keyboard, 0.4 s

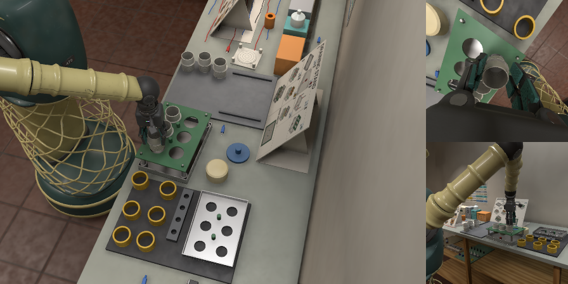R -206 1189 868, 0 100 0, -100 0 7, 50. Camera 1354, -1 82 58, 100 1 0

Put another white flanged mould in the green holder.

> f12 s2 x10
